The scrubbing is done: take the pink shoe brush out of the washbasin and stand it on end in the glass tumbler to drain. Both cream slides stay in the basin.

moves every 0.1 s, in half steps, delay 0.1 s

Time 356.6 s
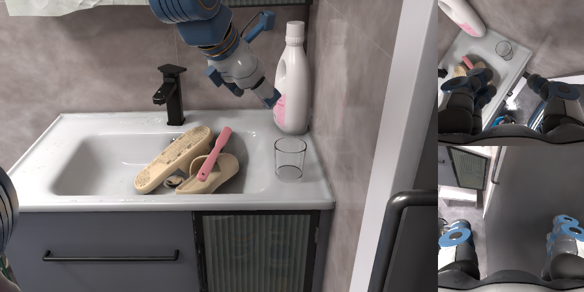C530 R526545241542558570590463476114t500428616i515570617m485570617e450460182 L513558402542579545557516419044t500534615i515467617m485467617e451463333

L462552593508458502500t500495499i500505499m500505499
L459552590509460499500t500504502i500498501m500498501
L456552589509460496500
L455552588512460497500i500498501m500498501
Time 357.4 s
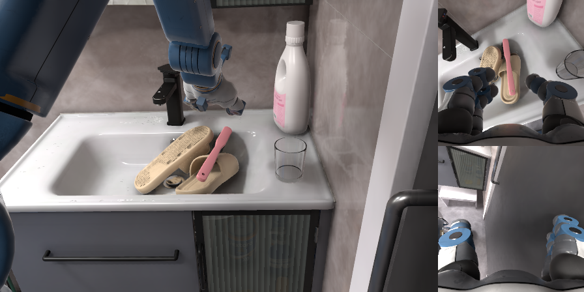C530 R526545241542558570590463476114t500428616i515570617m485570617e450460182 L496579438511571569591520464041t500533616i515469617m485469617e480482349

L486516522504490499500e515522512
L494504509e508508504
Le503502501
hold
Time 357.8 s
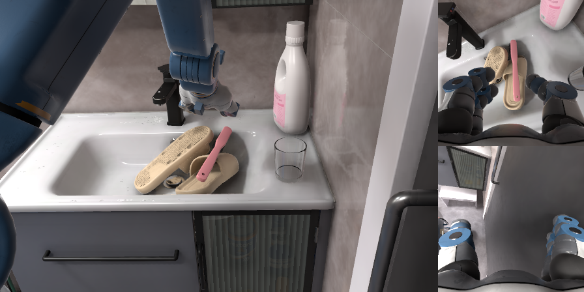C530 R526545241542558570590463476114t500428616i515570617m485570617e450460182 L494582442507569572593521470041t500533616i515468617m485469617e484487352

hold
L499514503498498504500
L502534506496496508500
L502554511492494513500
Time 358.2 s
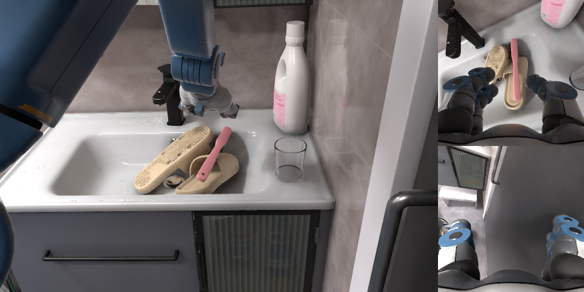C530 R526545241542558570590463476114t500428616i515570617m485570617e450460182 L494585443505570571593523471041t500533616i515468617m485468617e487490353

L500572514488492518500
L498580518486492519500
L496582519487492521500
L495580521486490522500
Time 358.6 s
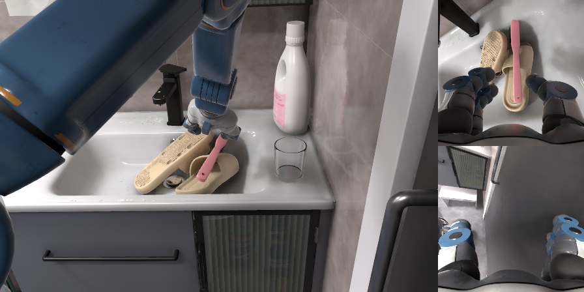C530 R526545241542558570590463476114t500428616i515570617m485570617e450460182 L493602447490577564591533474041t500533616i515468617m485468617e499508355

L495578521484490523500
L492570520485492520500
L490558517487492516500
L490542514490494514500
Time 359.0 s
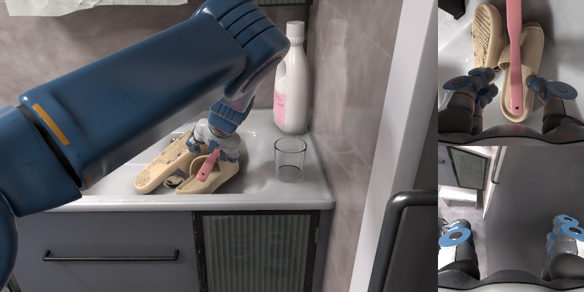C530 R526545241542558570590464476114t500428616i515570617m485570617e450460182 L492617451474581553587544476041t500533616i515468617m485468617e504530358

L495532511492496510500
L496522508494498506500
L496514505496498505500
L497508502
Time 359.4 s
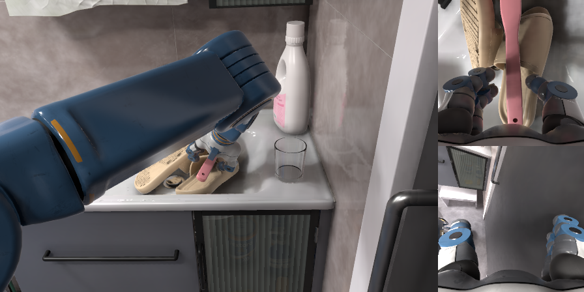C530 R526545241542558570590463476114t500428616i515570617m485570617e450460182 L491623453468581549584548476041t500533616i515468617m485468617e502539360

hold
hold
Lt500499500
L501502502t500494500i500505500m500505500
L503504501
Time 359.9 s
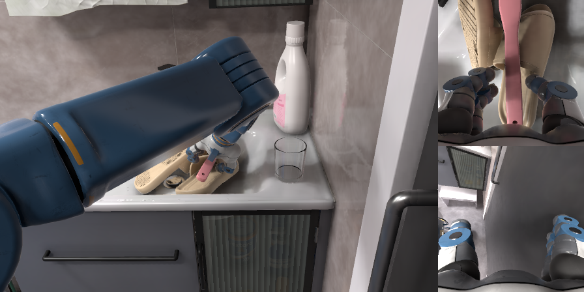C530 R526545241542558570590463476114t500428616i515570617m485570617e450460182 L491623453468581549584548476040t500532616i515469617m485469617e502540361

Lt500494500i500505500m500505500
L500500500t500494500i500505500m500505500
Lt500494500i500505500m500505500
Lt500494500i500505500m500505500
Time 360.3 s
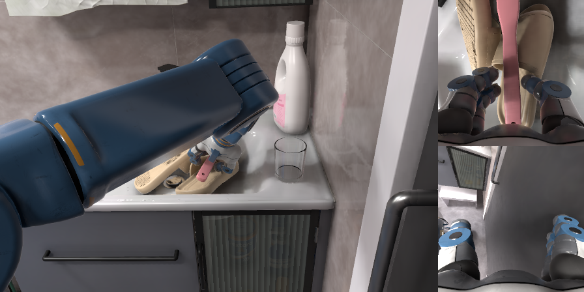C530 R526545241542558570590463476114t500428616i515570617m485570617e450460182 L491624453468581549584548476028t500525616i515474617m485474617e502540360

Lt500494500i500505500m500505500
Lt500494500i500505500m500505500
Lt500499500i500505500
Lt500500499i500506500m500500499
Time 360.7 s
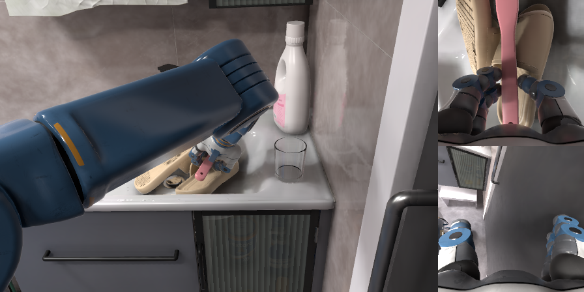C530 R526545241542558570590463476114t500428616i515570617m485570617e450460182 L491624453468581549584548476019t500520617i515479618m485478618e502540361

Lt500493497i500504498m500505498
Lt500484491i500509494m500512494
Lt500477485i500515490m500518490
Lt500477483i500517489m500519489
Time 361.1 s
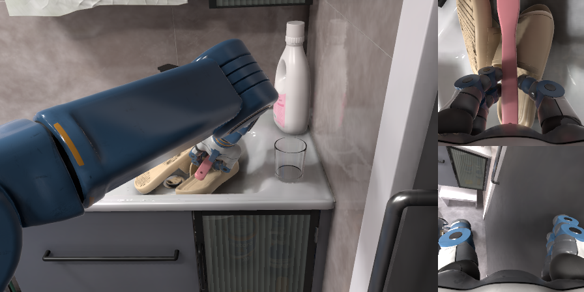C530 R526545241542558570590463476114t500428616i515570617m485570617e450460182 L491624453468581549584548476014t500517615i517481617m485481617e502540361

Lt500480485i498517490
L499500498498500501500t500481486i496517491m501512493
L499496498i495517491
L499486498
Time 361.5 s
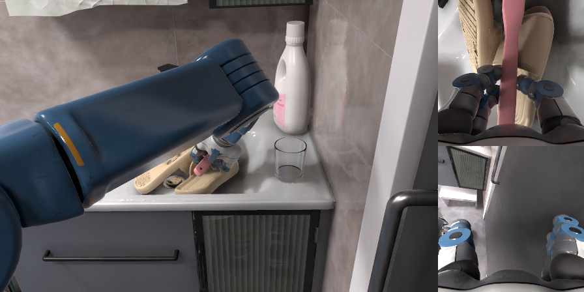C530 R526545241542558570590463476114t500428616i515570617m485570617e450460182 L491623453468581549584548476011t500516615i518481616m485485615e502540360

L501472497
L502460496
L508446494i494518489m500509495
L511436491i493519489m501506497
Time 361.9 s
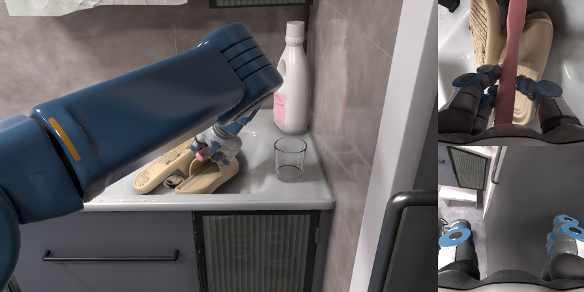C530 R526545241542558570590463476114t500428616i515570617m485570617e450460182 L492617453467581549584548475007t500514614i519480616m485489613e503536360

L516434484t500485489i492520488m501502500
L518436483
L518444483i491521487
L518454483
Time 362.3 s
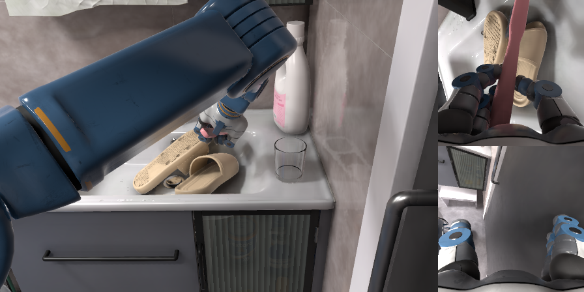C530 R526545241542558570590463476114t500428616i515570617m485570617e450460182 L496602449468581548584548475006t500513613i520480617m486489613e506522354

L514466486
L511478488
L506490494t501485489i490521486m501502499
hold
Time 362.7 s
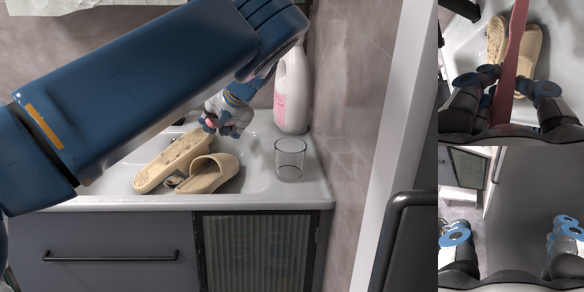C530 R526545241542558570590463476114t500428616i515570617m485570617e450460182 L498597446468581548584548475006t500513613i519480617m486489613e507518351

hold
hold
L502488499498510504500t501485489i489522485m502502499
L504474495494522509500
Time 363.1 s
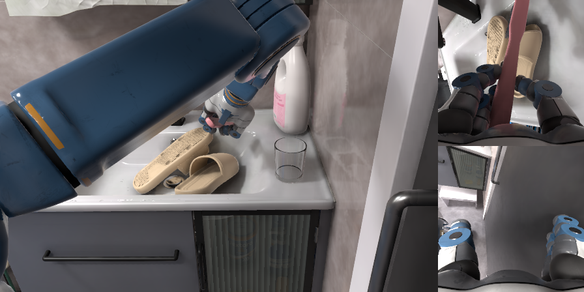C530 R526545241542558570590464476114t500428616i515570617m485570617e450460182 L498596446468581549583549473006t500513613i519480617m486489613e507517351

L509460489493536514500
L516452484491546518500
L522448483488550522500
L527448482488550522500t501485489i488522484m501501500
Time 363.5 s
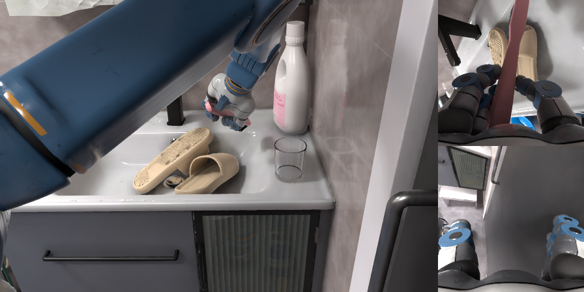C530 R526545241542558570590463476114t500428616i515570617m485570617e450460182 L502586443473581552562556445006t500513613i519480617m486489613e506506347

L530450480491548523500t501485489
L532452479491548523500t501485489
L536452478492550524500t502485489
L539454479494550523500t502485489i487523483
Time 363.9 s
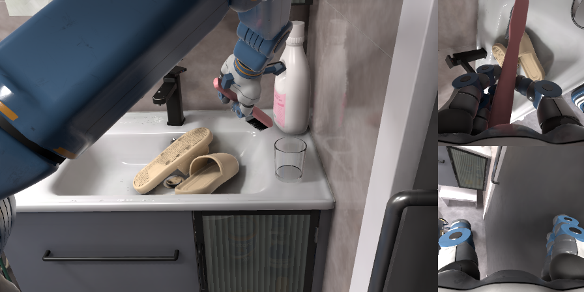C530 R526545241542558570590463476114t500428616i515570617m485570617e450460182 L509575439479580556527560424006t500513613i519480617m486488614e503496342

L540456478494550523500t502485489
L542458477495548525500t502485489
L543460478496548527500t502485489m502501499
L542464479498548526500t502485489
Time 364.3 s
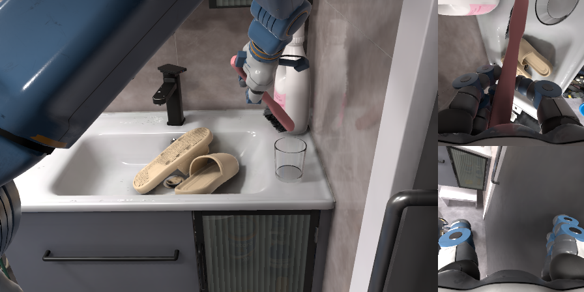C530 R526545241542558570590463476114t500428616i515570617m485570617e450460182 L518566434485579559485558420006t500513613i518480617m486488614e500488337

L539466483498548526500t502485489i487523482
L539470483498548526500t502485489
L539474486499548527500t502485490m501501500
L537476490499548527500t502486490
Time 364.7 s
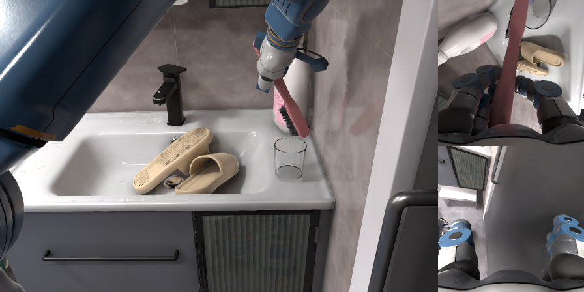C530 R526545241542558570590463476114t500428616i515570617m485570617e450460182 L526560431492578562451551429006t500513613i518480617m487488614e498485335

L533480495502548528500t502486490i486524482
L528486498502546528500t502486489
L523492502503546529500t502486490i486524481
L518494505505546528500t502486490
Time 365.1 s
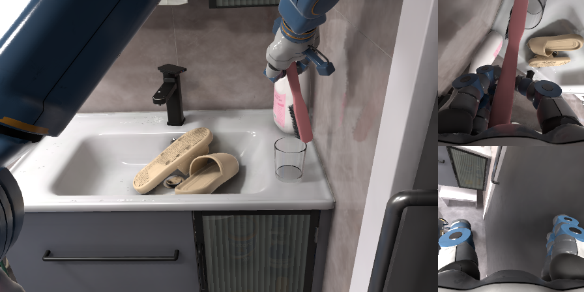C530 R526545241542558570590463476114t500428616i515570617m485570617e450460182 L533557430498576565420537453007t500513613i518480617m486487615e496483335

L514498507504540524500t502486490
L507500510503532519500t502486490
L504502509503524515500t503486490
L502502506503516508500t503486490
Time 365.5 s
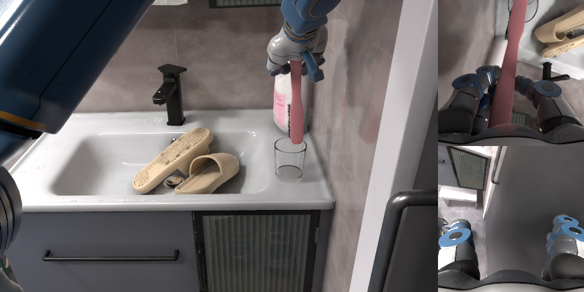C530 R526545241542558570590463476114t500428616i515570617m485570617e450460182 L535557431503574567405523479007t500513613i517479617m486487615e495483337

L499500503502508503500t503486490
Lt503487490
Lt503487490i487525480
L500500500500500500500t503487491
L498500501t503487491
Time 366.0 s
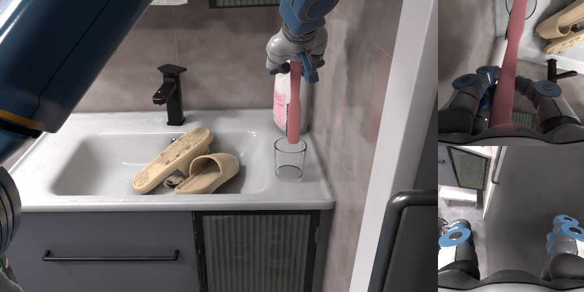C530 R526545241542558570590463476114t500428616i515570617m485570617e450460182 L535557432505574568403520484007t500513613i517479617m486487615e494483338

L498504504t503487491
L494508506t503487491
L494514506t503487491m501501500
L495520503t503487491
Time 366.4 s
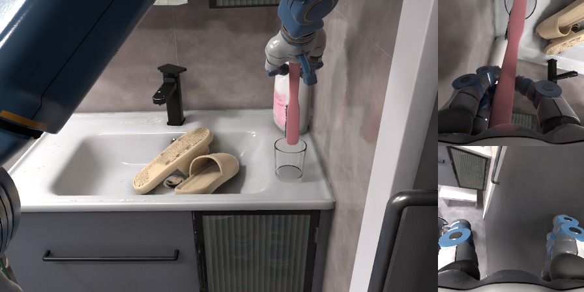C530 R526545241542558570590463476114t500428616i515570617m485570617e450460182 L535558433505573568403520485007t500513613i517479617m486487615e494483338

L497526502t503487491
L498532501t503487491
L500538500t503487492
L500540500t503487492m500502499
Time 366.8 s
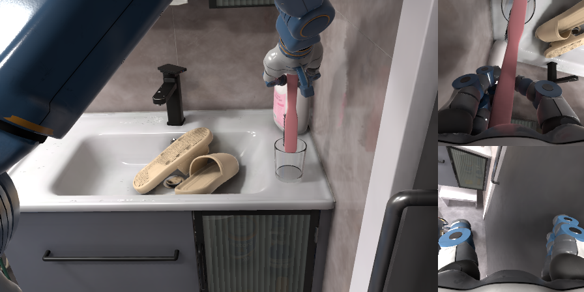C530 R526545241542558570590463476114t500428616i515570617m485570617e450460182 L534566433505574568403520485007t500513613i517479617m486487615e498487339

L499540498t503487492
L499540498t503487491
L500536500t503486490m501501499
L498530501t503486490
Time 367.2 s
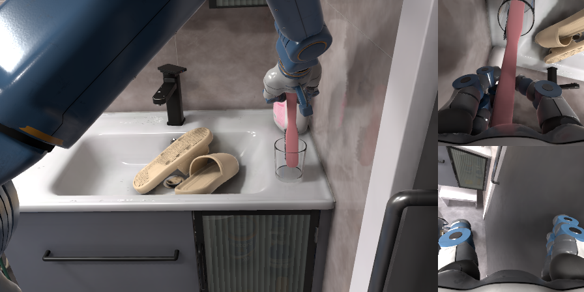C530 R526545241542558570590463476114t500428616i515570617m485570617e450460182 L534575433504574568403520484007t500514614i516479617m486488615e502492340

L498522501t503487491
L497518499t503487491
L499512498t503487491i489526479
L499508498t503487491m501500500
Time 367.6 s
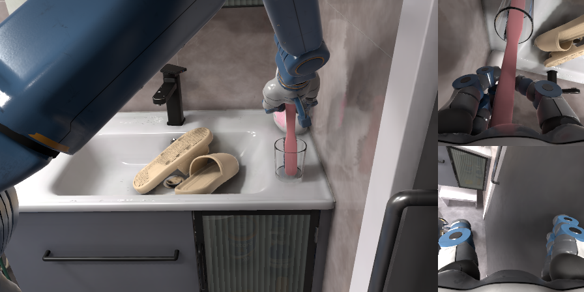C530 R526545241542558570590463476114t500428616i515570617m485570617e450460182 L534579433505574568403520484007t500514613i516479617m486487615e503494340

Lt503487491
L500502500t503486490i492524481
L500500500t503487491i495522484m500501500
Lt503488492i495520485m499499500
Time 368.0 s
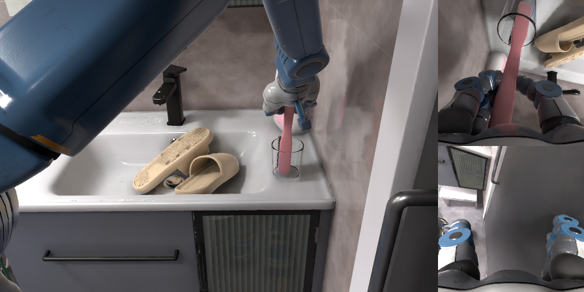C530 R526545241542558570590463476114t500428616i515570617m485570617e450460182 L534580433505574568403520485008t500515614i511481615m486487615e504495340

Lt502491494i499516490m499500500
Lt501497498i499506497
Lt500501500i499500500m501500500
Lt500501500i499499500m501499500
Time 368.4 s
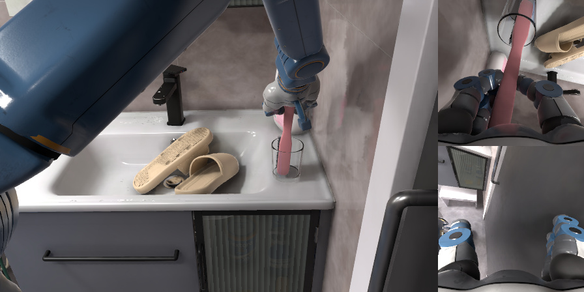C530 R526545241542558570590463476114t500428616i515570617m485570617e450460182 L534580433505574568403520485009t500516614i512481615m485486615e504495340

Lt500501500i499498500m501498500
Lt500502500i499498500m501497500
Lt500507500i500494500m500493501
Lt500516500i502486501m499486502
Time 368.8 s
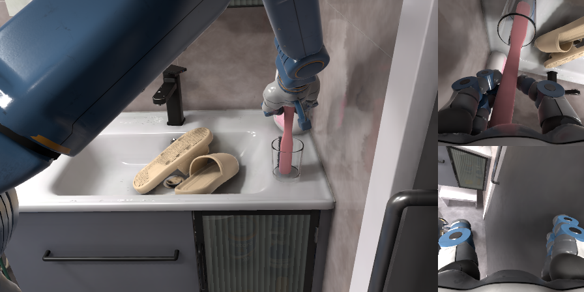C530 R526545241542558570590463476114t500428616i515570617m485570617e450460182 L534580433505574568403520485014t500518615i512478616m486484615e504495340

Lt500518501i502481501m499483502
Lt500513501i503487501m499486501
Li502495501m500490501
Li501501500
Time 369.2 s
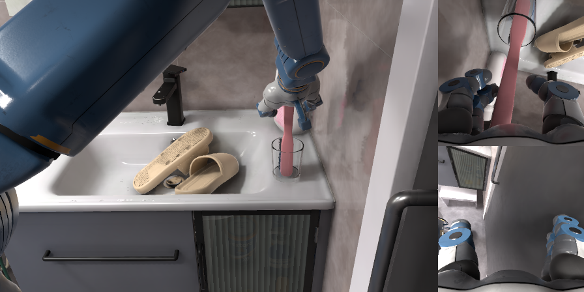C530 R526545241542558570590463476114t500428616i515570617m485570617e450460182 L534580433505574568403520485045t500534616i514463617m485469617e504495340

Lm500497500
L500494493498500501500
L501488487
L503480476497500499500
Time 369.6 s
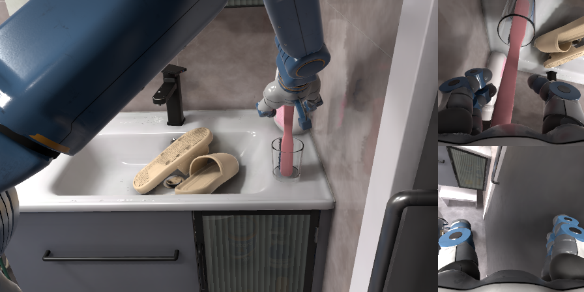C530 R526545241542558570590463476114t500428616i515570617m485570617e450460182 L534579432504574567403520484048t500536616i515464617m485465617e504494340

L503470464496500501500
L501454448496500501500
L500442435493500500500
L498436429491500501500
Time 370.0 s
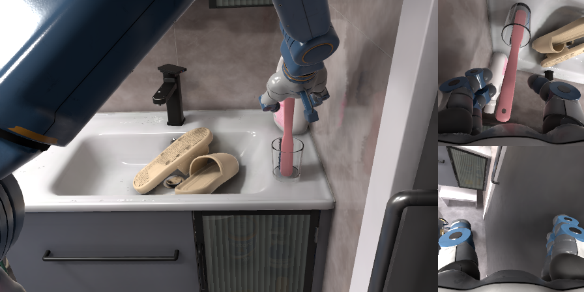C530 R526545241542558570590464476114t500428616i515570617m485570617e450460182 L535569421505577564403519484048t500536616i515464617m485465617e499483333

L493438432491500501500
L491448443
L490458456496498501500
L492468467496498501500
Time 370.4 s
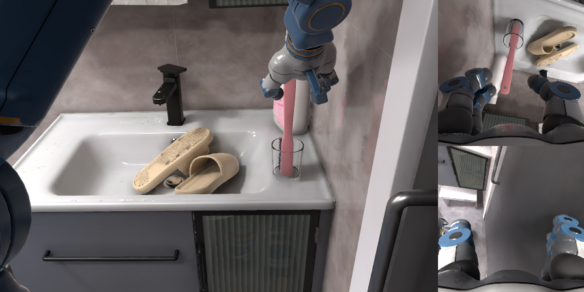C530 R526545241542558570590463476114t500428616i515570617m485570617e450460182 L533558409504579561403518483048t500536616i515464617m485465617e489472326

L493478478496500501500
L495488489
hold
hold
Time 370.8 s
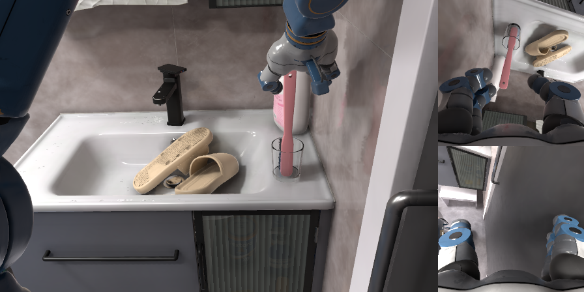C530 R526545241542558570590463476114t500428616i515570617m485570617e450460182 L532555405504581559403518483048t500536616i515464617m485465617e486470325

hold
hold
hold
hold
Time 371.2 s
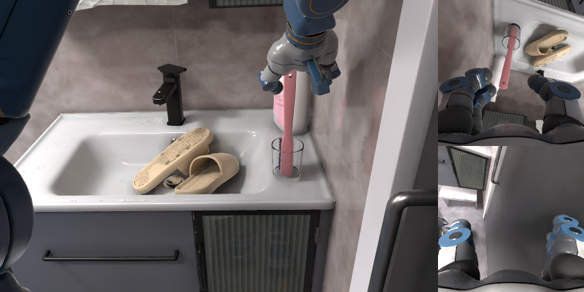C530 R526545241542558570590463476114t500428616i515570617m485570617e450460182 L532555405504581559403518483048t500536616i515464617m485465617e486470325

hold
hold
hold
hold
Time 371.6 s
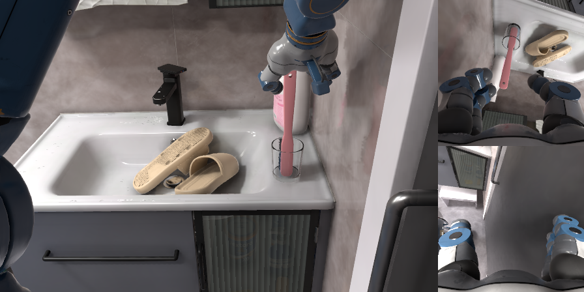C530 R526545241542558570590463476114t500428616i515570617m485570617e450460182 L532555405504581559403518483048t500536616i515464617m485465617e486470325

done
